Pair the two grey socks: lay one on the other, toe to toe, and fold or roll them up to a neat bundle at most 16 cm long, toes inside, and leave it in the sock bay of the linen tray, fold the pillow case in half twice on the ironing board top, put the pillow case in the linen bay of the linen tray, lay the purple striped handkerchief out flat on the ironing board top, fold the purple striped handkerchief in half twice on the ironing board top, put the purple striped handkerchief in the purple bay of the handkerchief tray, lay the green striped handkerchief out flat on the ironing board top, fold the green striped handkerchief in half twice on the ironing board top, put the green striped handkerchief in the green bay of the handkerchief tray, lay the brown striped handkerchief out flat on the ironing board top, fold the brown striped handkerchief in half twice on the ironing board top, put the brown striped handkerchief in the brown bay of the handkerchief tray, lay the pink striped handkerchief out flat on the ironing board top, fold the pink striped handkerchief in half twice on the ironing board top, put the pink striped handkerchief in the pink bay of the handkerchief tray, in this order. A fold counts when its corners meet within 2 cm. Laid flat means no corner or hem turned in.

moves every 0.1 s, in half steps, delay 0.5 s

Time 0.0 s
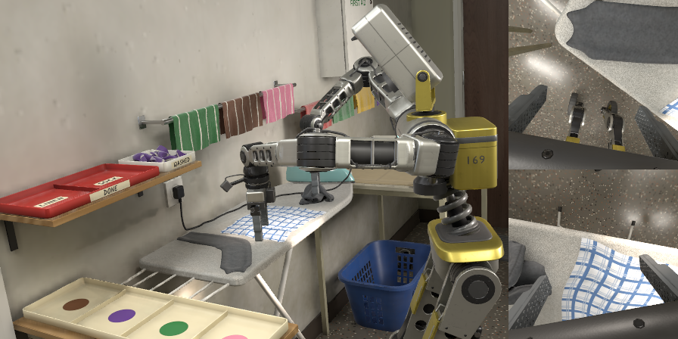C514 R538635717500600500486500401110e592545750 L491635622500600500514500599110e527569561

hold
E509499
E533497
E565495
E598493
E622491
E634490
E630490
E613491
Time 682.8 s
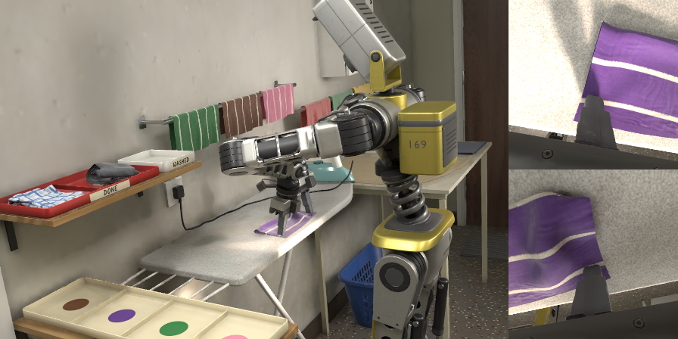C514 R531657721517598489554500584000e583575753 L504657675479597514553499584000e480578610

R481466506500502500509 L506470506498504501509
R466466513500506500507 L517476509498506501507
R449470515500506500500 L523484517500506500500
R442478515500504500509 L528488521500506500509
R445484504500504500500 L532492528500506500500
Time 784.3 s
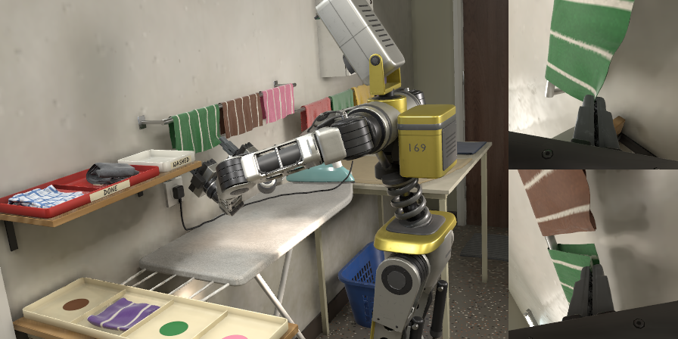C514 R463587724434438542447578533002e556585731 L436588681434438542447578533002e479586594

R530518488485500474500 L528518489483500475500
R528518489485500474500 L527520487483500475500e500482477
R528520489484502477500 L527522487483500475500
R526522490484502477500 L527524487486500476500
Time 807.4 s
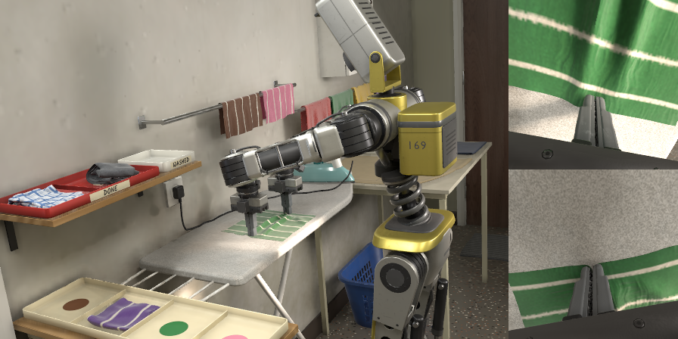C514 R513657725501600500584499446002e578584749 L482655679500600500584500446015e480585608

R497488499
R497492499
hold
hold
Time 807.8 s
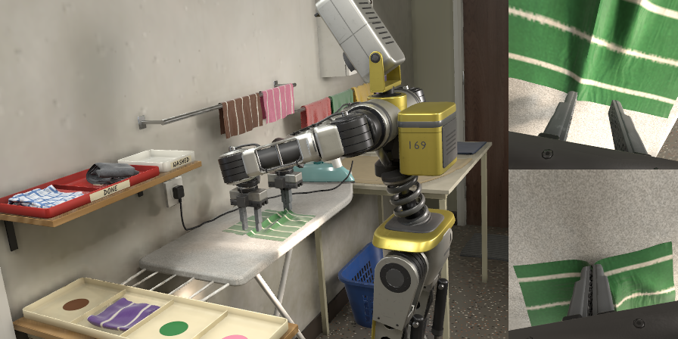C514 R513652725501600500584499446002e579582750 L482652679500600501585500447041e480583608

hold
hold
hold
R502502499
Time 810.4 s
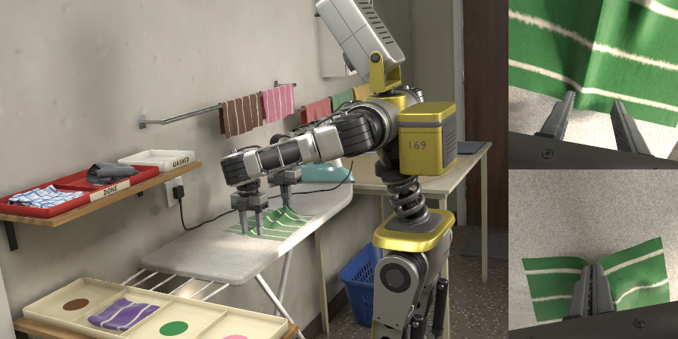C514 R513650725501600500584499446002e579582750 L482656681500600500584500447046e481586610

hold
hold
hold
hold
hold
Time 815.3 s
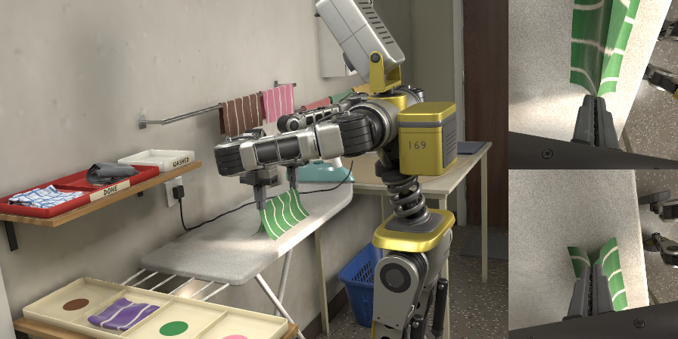C514 R521632720500600501584500446002e585574754 L492633674499600500584500446002e478575603

R534486478502500503500 L535488477502500503500
R535490477502500503500 L535492477502500503500
R534496476502500503500 L535498477502500503500
R533502477503500505500e514494504 L535504477503500505500
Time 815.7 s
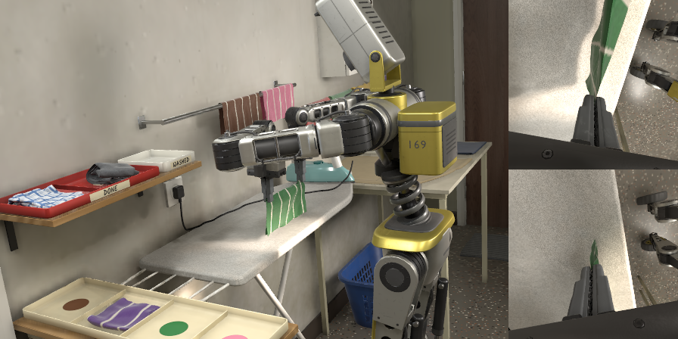C514 R528626716497600502584503446002e589572755 L499627670497600501584503446002e477573601

R534508478 L534510478
R535512477 L532512479
R531520482497500495500 L528518481497502495500
R523524487495500491500 L520524486495502491500
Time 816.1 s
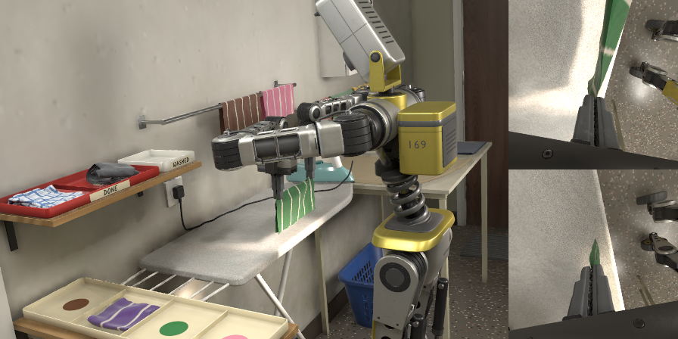C514 R536624711494600504584507446002e593571756 L507625665494600503584507446002e477572599

R500526500493500488500 L497526499494500490500
R477522513493500488500 L477524513493500488500
R468516521491500489500 L468516521493500488500
R466512522492500491500 L466510522494500490500
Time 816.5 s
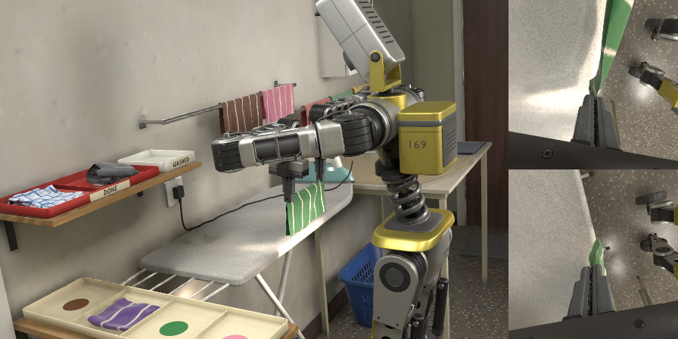C514 R543627706494600504584507446002e595572757 L514628660494600504584507446002e477574598

R466510522494500490500 L468508521494500490500
R469510522494500490500 L470508520494500490500
R468514521495500491500 L470514520493500492500
R470520520496500493500 L472522519493500492500
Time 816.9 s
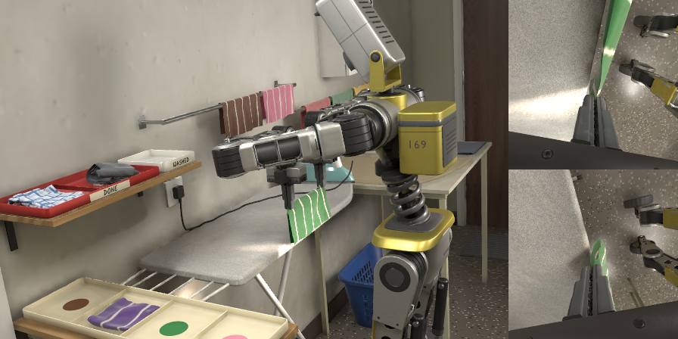C514 R540631708503600498584496446002e593574756 L511633662503600498584497446002e477577598

R473526518496500493500 L472528516496500493500
R475530517494500494500 L474530515496500493500e504508514
R476532518494500494500 L477530516496500493500
R476532518497500495500 L475528517497500495500
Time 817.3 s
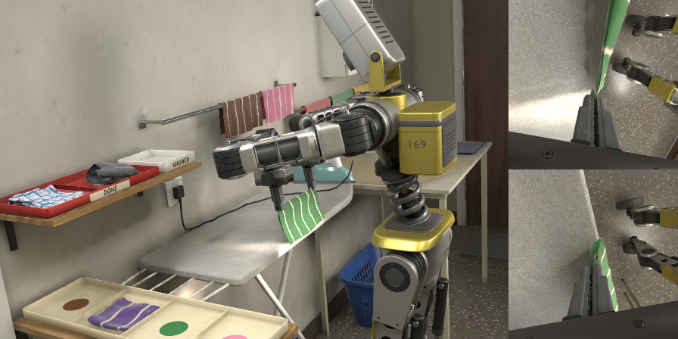C514 R533634713511599493584487446002e588576755 L504635667510599493583488446002e478578601

R475532517498500497500 L475530517498500497500
R476532514498500497500 L474532515498500497500
R476534514498500497500e474508487 L476532514498500497500
R475534517498500497500 L476532514498500497500
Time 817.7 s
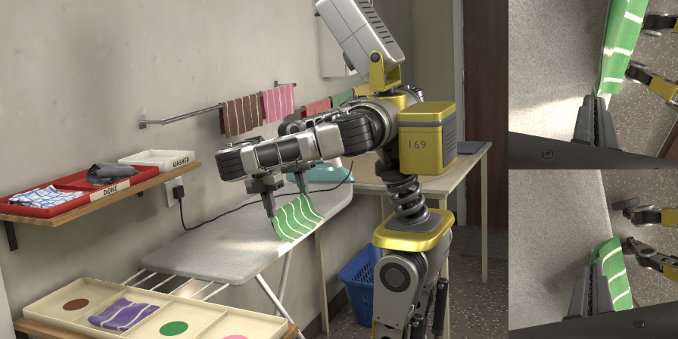C514 R527640717516598489583481447002e583579752 L498641670516598490582481447002e479581605

R473528518497500495500 L474532515497500495500
R477524516497500495500 L473528518497500495500
R481518511498500497500 L478520515
R485514506 L484512509497500499500
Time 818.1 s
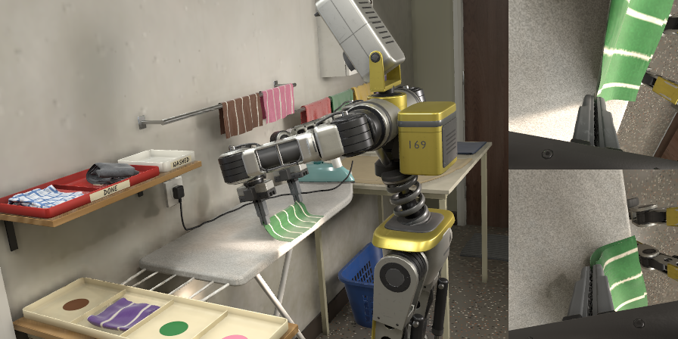C514 R521648720519597487582477448002e578582750 L492648674519597488582477447002e481584609

R492508502 L493506504
hold
hold
hold
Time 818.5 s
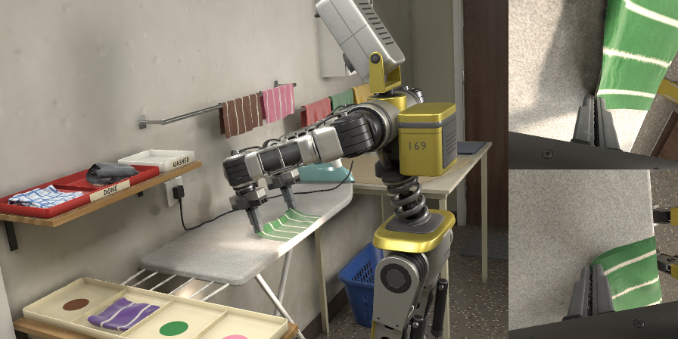C514 R516653724523596485581473448002e573584746 L487654677523596486581473448002e483587615

R497498499499500498515 L497496502502498499515
R494498501499498498518 L494494506502498499518
R492496502 L492494507
R493496504500500500510 L494494506500500500510
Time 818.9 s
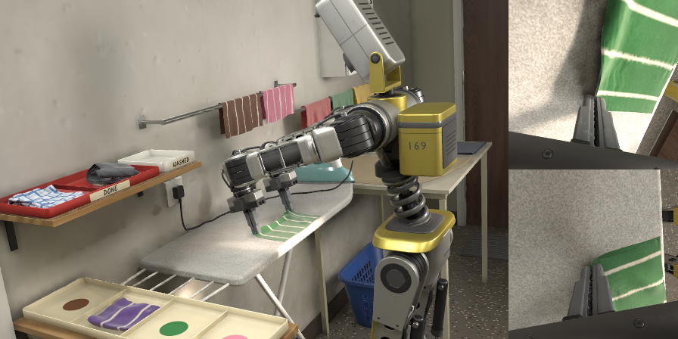C514 R515654724523596485581473448002e572585745 L486655678523596485581472448002e484588616

R494496506 L496494505
R493496504 L496496505
L498498504
hold
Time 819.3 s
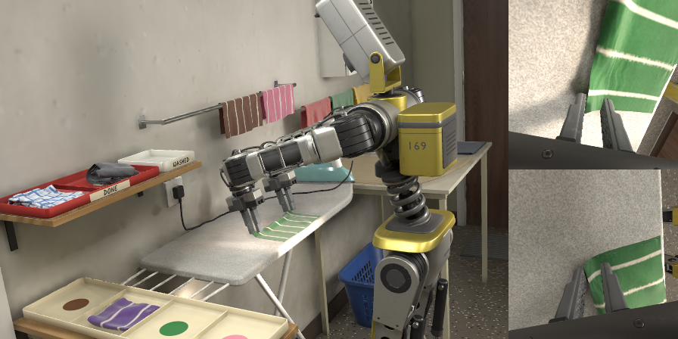C514 R514654724524596485581472449020e570585744 L485654679524596486581472449020e484587617

hold
R503490505502500499503 L495490499500500500503
R504480511503500501504 L488480495501500502504
R509470516504500507500 L490470490504502507500e486474480
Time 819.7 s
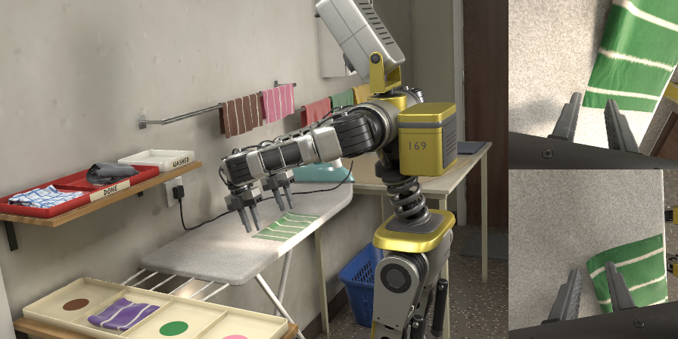C514 R513653725524596485581472449030e570585744 L484653679524596486581472449030e484587618

R516464516507500512500 L494464482507502512505
R521464509513500518500 L500464479510500517500
R523468500515500522500 L508468477512500521504
R526472490512500521500 L519474477514500520500
R528480484510500517505 L526482478512500516500
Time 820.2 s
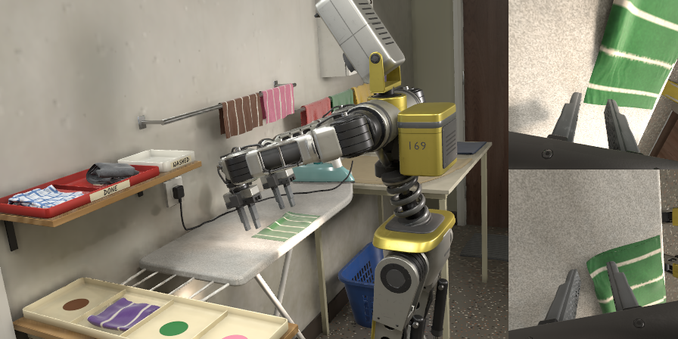C514 R514650727523596487581473449034e572582746 L483650679522597486581474448030e482584615

R523488484507500512500 L523488484509500511500
R516494488504500507497 L517492490504500507500
R508498493502500503500 L509498495502500503500
R502500499
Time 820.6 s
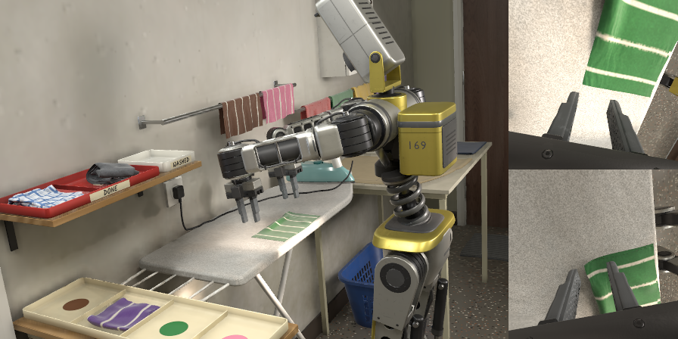C514 R518643728509600496584490447034e583578753 L484643674508600494584490446036e479579604

hold
hold
hold
hold
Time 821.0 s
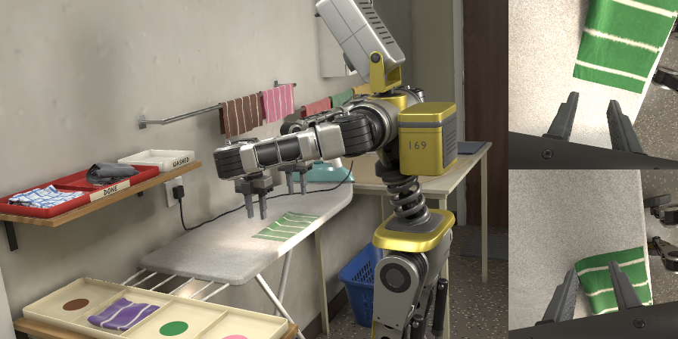C514 R523640725500600501585500447036e588577755 L488640671500600500584500446036e478578600

R497500499499492498500 L505500501500492500500
R494500497497484499500 L513502502503482501500
R490498494496476500500 L522504501505474501500
R487500494496468500500 L526502501505468501500
R484500493495466499500e484494496 L526502501505466501500
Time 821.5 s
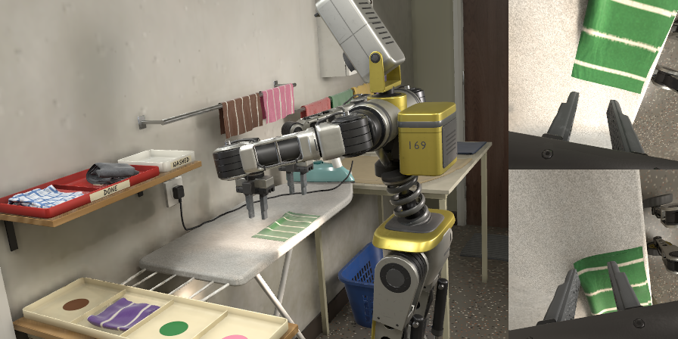C514 R523640725500600501585500447036e588577755 L488640671500600500584500446036e478578600

R486500492495466499504 L525502504505466501500e501502502
R486498492495466499500 L526502506504466500500
R487500489495466499497 L526502506504466500500
R487502489496466500500 L525504507505466501500
